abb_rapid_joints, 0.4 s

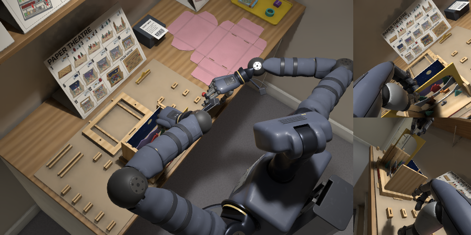R joints 107 97 -122 124 135 -33 -67, 400 -262 946, 20 37 -91, 44 79 42, 56, tips 15 4 126, 16 92 127, 4 57 110, -10 40 66, -21 39 60. L joints 129 21 -104 126 79 -76 103, 424 2 1082, 6 -1 -100, -99 8 -6, 0, tips 15 -40 124, 24 -54 125, 6 -52 126, -10 -43 56, -22 -42 51. Torso joints 662. Base. Camera 83 539 2194, 27 -45 -85, -80 -60 7
T_ROB_R: MoveAbsJ [106.8,96.6,-122.4,124.4,135.5,-33.4,-67.0], vmax, fine, tool0;
T_ROB_R: g_MoveTo 55.7;
T_ROB_R: Set_thumb [14.7,3.9,125.7];
T_ROB_R: Set_index [16.3,92.2,127.1];
T_ROB_R: Set_middle [4.4,57.0,109.9];
T_ROB_R: Set_ring [-9.7,40.2,65.7];
T_ROB_R: Set_little [-21.5,39.1,59.7];
T_ROB_L: MoveAbsJ [129.1,21.2,-103.8,125.8,79.5,-75.8,102.5], vmax, fine, tool0;
T_ROB_L: g_MoveTo 0.0;
T_ROB_L: Set_thumb [15.3,-39.9,124.0];
T_ROB_L: Set_index [23.8,-53.7,124.9];
T_ROB_L: Set_middle [6.3,-52.1,125.6];
T_ROB_L: Set_ring [-9.9,-42.5,55.8];
T_ROB_L: Set_little [-22.0,-41.9,50.8];
Set_torso [662.3];
Set_base [0.0,0.0,0.0];

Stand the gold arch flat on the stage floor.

T_ROB_R: g_MoveTo 96.0;
T_ROB_R: Set_thumb [15.4,-12.5,122.6];
T_ROB_R: Set_index [23.3,106.2,124.1];
T_ROB_R: Set_middle [6.1,106.2,124.8];
T_ROB_R: Set_ring [-9.9,40.3,65.4];
T_ROB_R: Set_little [-21.3,39.1,59.7];
T_ROB_L: Set_thumb [16.2,-47.4,120.9];
T_ROB_L: Set_index [22.4,-49.9,123.5];
T_ROB_L: Set_middle [5.5,-47.8,123.2];
T_ROB_L: Set_ring [-9.9,-42.7,55.6];
T_ROB_L: Set_little [-21.7,-41.9,50.8];
